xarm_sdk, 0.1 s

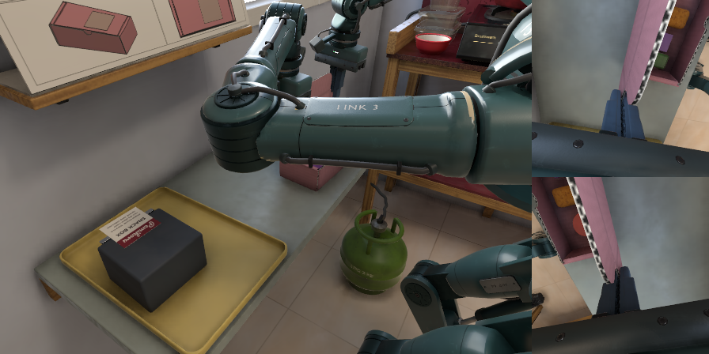R 496 -126 135, 8 0 -100, 100 3 8, 2. L 489 105 133, 7 0 -100, -100 -3 -7, 2. Base. Camera 68 621 475, 54 -61 -58, -76 -65 -2
right.set_servo_cartesian([496.3, -126.3, 135.4, 175.6, 0.2, 92.0])
right.set_gripper_position(14)
left.set_servo_cartesian([488.6, 105.1, 133.4, -175.7, 0.1, -88.0])
left.set_gripper_position(14)
base.move(0.0, 0.0, 0.0)

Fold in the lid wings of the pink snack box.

right.set_servo_cartesian([495.5, -125.7, 134.4, 175.6, 0.2, 91.0])
right.set_gripper_position(0)
left.set_servo_cartesian([488.8, 105.1, 133.4, -175.7, 0.1, -86.5])
left.set_gripper_position(0)
